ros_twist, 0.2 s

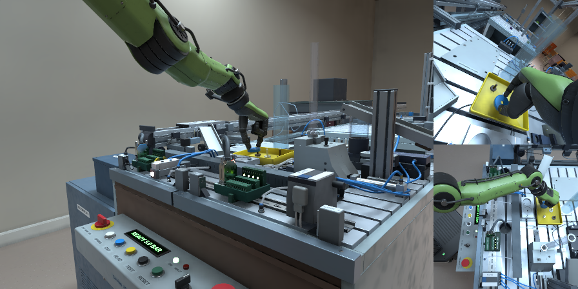R 583 -549 840, 2 -4 -100, 58 -81 5, 12, tips 16 29 124, 15 66 125, 6 45 63, -10 43 56. Camera -303 -473 980, 99 4 -15, 4 -100 -3

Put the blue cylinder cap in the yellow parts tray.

twist: {linear: {x: 0.008, y: 0.002, z: -0.044}, angular: {x: -0.03, y: 0.00, z: 0.19}}
gripper: {position: 0.000}
thumb: {thumb_x: 0.000, thumb_y: 0.000, thumb_z: 0.000}
index: {index_x: 0.000, index_y: 0.000, index_z: 0.000}
middle: {middle_x: 0.000, middle_y: 0.000, middle_z: 0.000}
ring: {ring_x: 0.000, ring_y: 0.000, ring_z: 0.000}
